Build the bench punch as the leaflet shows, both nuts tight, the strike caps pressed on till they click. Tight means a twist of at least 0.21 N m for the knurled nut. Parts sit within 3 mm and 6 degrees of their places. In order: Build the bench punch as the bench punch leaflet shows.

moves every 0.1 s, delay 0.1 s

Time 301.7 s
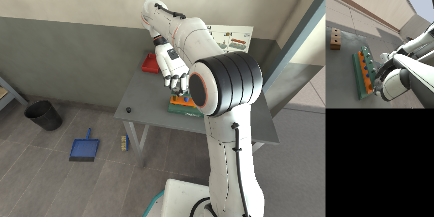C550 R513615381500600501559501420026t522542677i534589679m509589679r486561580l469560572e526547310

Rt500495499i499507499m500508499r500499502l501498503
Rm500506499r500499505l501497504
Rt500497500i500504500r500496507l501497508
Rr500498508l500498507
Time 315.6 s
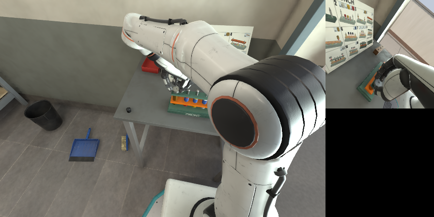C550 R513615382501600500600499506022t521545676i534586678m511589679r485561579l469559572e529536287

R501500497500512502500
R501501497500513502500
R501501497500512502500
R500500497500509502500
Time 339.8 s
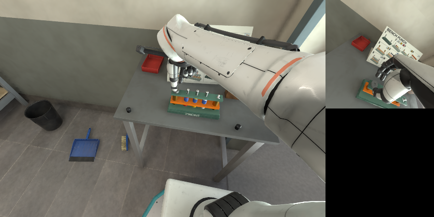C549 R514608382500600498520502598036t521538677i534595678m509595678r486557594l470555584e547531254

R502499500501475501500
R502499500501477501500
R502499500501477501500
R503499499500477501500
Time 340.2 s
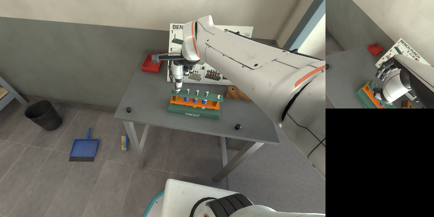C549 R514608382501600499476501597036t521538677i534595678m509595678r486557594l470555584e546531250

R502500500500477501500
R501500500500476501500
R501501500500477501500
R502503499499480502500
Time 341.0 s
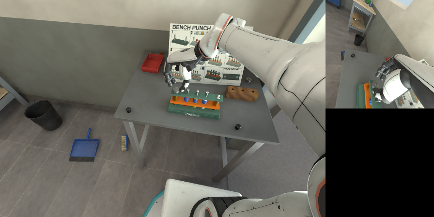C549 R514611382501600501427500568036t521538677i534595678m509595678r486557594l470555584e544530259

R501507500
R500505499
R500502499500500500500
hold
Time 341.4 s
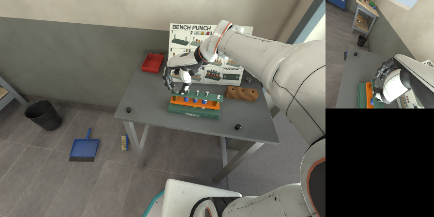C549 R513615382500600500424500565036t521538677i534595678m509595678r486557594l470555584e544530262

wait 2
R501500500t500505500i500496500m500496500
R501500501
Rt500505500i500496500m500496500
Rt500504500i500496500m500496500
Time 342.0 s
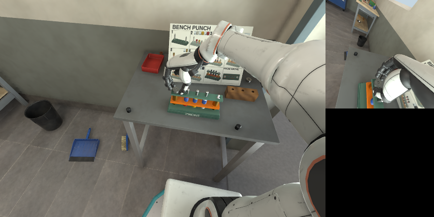C549 R514615383500600500424500565030t521541677i534592678m509592678r486557594l470555584e544530262

Rt500504500i500496500m500496500
Rt500499500i500496500m500496500
Rt500504499i499499500m500499500
Rt501512497i499495499m500496498r500501497l501501498
Rt502521494i498492497m499492496r500500496l501501496
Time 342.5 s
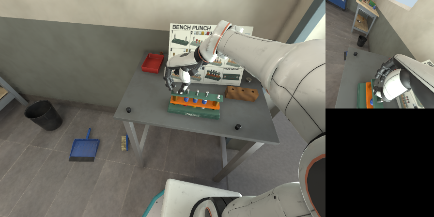C549 R513615383500600500424500565025t521543677i534589678m509589678r486557594l470555584e544530262

Rt502523493i498490497m499491496r500500496
Ri498489496m499490496r500500496l501501496
R500499500t503522493r500500496l501501497
Rr500500496l500501497
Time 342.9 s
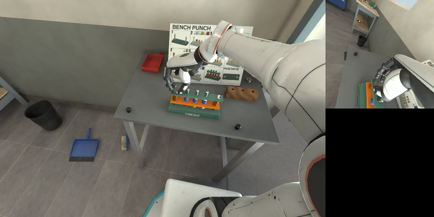C549 R514615383500600500424500565021t521545676i534588678m508588677r486557588l470557579e544530262

Rr500501496l500500497
Rr500501496l500501497
R500499500500503500500
R500499500500506500500r499501496l500501497
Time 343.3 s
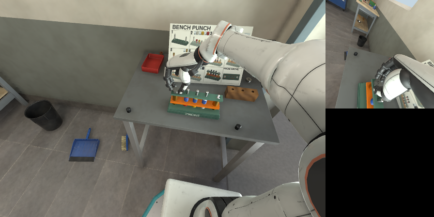C549 R513615383500600500424500565021t521545676i534588678m508587677r486558583l470558575e544530263

R500499500501508500500
R500499500501510500500
R500499500500511500500i498490497m500491497r500502499l500501499
R500499500500512500500
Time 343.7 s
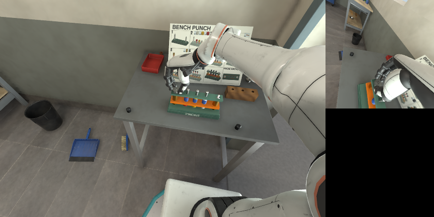C549 R513615383500600500433500575021t518545676i534587677m508587677r486559580l469559573e544530260

R500499500501510500500
R500499500501507500500t508522493m500490496r499502499
hold
hold
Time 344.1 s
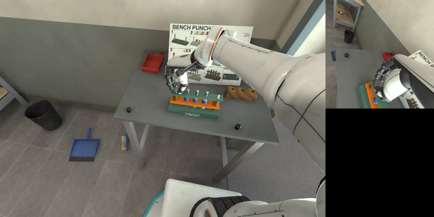C549 R513615383500600500443500582021t516545676i534587677m509588678r486561580l469560572e544531256

Rt510523494
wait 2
R501499500500503500500t511523493
R501499500500505500500
R501499500500506500500
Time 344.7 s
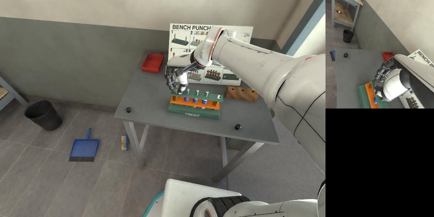C549 R514615383500600500444500583021t517545676i534587677m509588678r485561579l469560572e544531256

R500499500500508500500
R500499500500508500500
R500499500500508500500
R500499500500507500500t512523493
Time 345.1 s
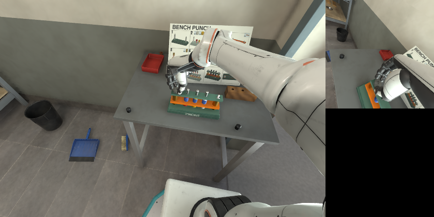C549 R514615383500600499453500588021t518545676i534587677m509588678r485561579l469560572e545531254

R500499500501505500500
hold
hold
hold
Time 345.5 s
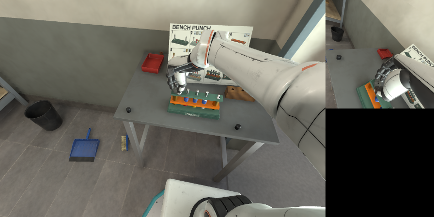C549 R514615383500600500458500591021t518545676i534587677m509588678r485561579l469560572e545531253

R500499500500503500500t513523493i498490497
R500499500500506500500
R500499500500508500500
R500499500500509500500
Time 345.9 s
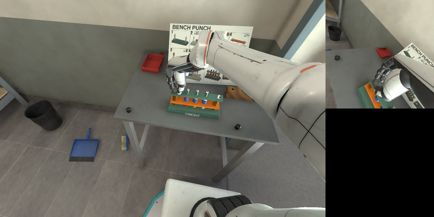C549 R514615383500600500462500593021t518545676i534587678m509588678r485561579l469560572e545531253

R499499499500510500500t514524493
R499499499500510500500
R500499500500508500500
R500499500500506500500
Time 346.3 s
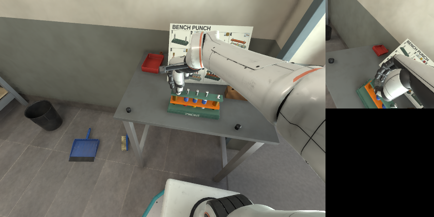C549 R514615382500600500474500597021t518545676i534587678m509588678r485561579l469560572e546531251

hold
Rt515524492m499489495
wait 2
Rt508512497i499495499m500495498
Rt499500500i500499500m501500500
Rt500499500i500501500m500501500
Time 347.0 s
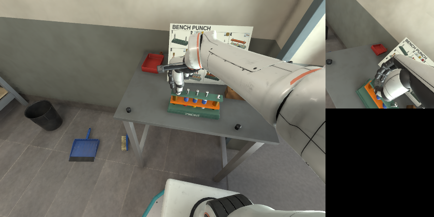C549 R514615383500600500477500597022t518544676i534587678m509588678r485561579l469560572e546531251

Rt501499500i500502500m500502500
Rt502499500i500503500m500502500
Rt502498500i500503500m500503500
Rt503492500i500508500m500508500r500497504l501497503
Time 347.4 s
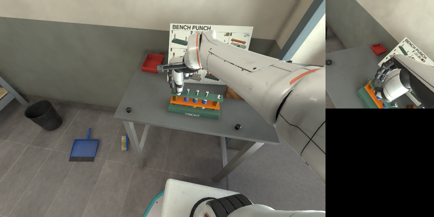C549 R514615383500600500478500598027t517542677i534590678m509590678r485561579l469560572e546531251

Rt503491500r501496505l500498504
Rt502495500r500497510l501497508
Rt501499500l500499505
Rt501501500r500499505
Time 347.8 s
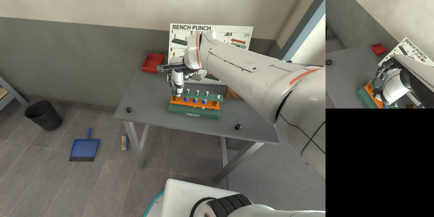C549 R514615383500600500478500598043t520534677i534597678m509598678r486557587l469556579e546531251

Rr500500503l501500502
Rr500500503l501500502
Rr500500503l501500502
Rl500500503
hold
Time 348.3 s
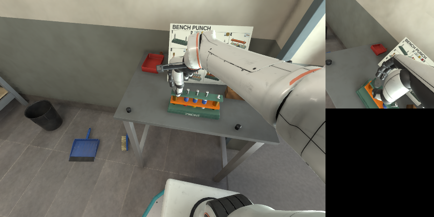C549 R514615383500600500478500598042t521535677i534597678m509598678r486557593l470556582e546531251

hold
Rl501499501
hold
R500500500
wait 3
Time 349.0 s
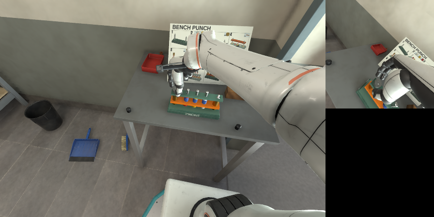C549 R514615383500600500478500598042t521535677i534597678m509598678r486557593l470555585e546531252

R501488499
R504477499500501500500
R518473500500503499500
R533479501500505499500
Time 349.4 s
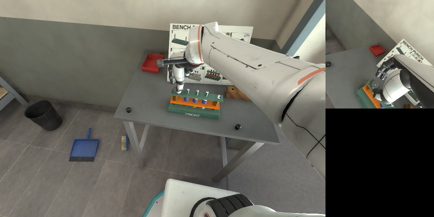C549 R515609383500600500479500598042t521535677i534597678m509598678r486557593l470555585e547531250

R543487502500506499500
R548495503500507498500
R550499504499507497500
R550500503499507497500
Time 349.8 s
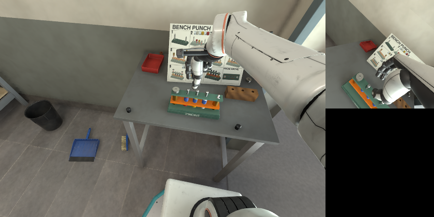C549 R534604384501600500489500599042t521535677i534597678m509598678r486557593l470555585e545532248

R550500503500507497500
R550499503500508497500
R550499503500508497500
R550501505500507497500
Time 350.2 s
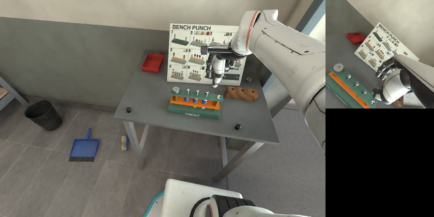C549 R556604386504600499500501600042t521535677i534597678m509598678r486557593l470555585e543531250

R550503509500505497500
R548505513
R547508517
R546509519500501499500
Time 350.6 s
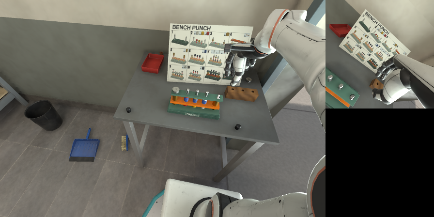C549 R579606392506600499505501600042t521535677i534597678m509598678r486557593l470555585e544530261

R546509519
R545508519
R545508519
R544508518
